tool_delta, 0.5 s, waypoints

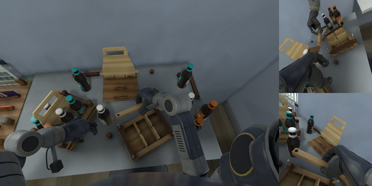R 7 582 270, -26 96 -6, -41 -5 91, 15, tips 15 30 125, 24 60 126, 7 60 125, -10 43 56, -22 42 51. L -223 602 131, 0 100 -1, -75 0 -66, 41, tips 15 -19 124, 24 -75 125, 6 -74 125, -10 -40 66, -21 -39 59. Base. Head -6 60. Camera 735, 0 87 50, 100 0 0

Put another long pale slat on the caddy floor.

R513480525501500495485t502516495i499492497m499493497r500499500l500500500 L500500500500500500501t500500500i500499500m500500500r500500500l500500500 B500500500 E500500
